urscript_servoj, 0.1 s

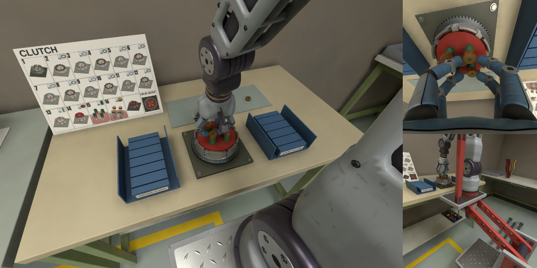R joints -5 -1 145 -7 23 -72, 623 16 986, 23 -3 -97, 13 99 0, 26, tips 19 -21 146, 18 21 146, -18 20 146, -18 -21 147. Torso joints 406. Base. Head -19 49. Camera 287 165 1374, 62 -21 -76, -32 -95 0
servoj([-0.0821, -0.0233, 2.5344, -0.1169, 0.4088, -1.2564])
rq_move(202)
set_thumb([0.019, -0.021, 0.146])
set_index([0.018, 0.021, 0.146])
set_middle([-0.018, 0.020, 0.146])
set_ring([-0.018, -0.021, 0.147])
set_torso([0.406])
set_base([0.000, 0.000, 0.0000])
set_head([-0.3306, 0.8569])

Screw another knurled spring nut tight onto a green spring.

servoj([-0.0338, -0.0236, 2.5348, 0.1033, 0.4078, -1.8364])
set_ring([-0.018, -0.020, 0.147])
set_base([0.000, 0.000, -0.0001])
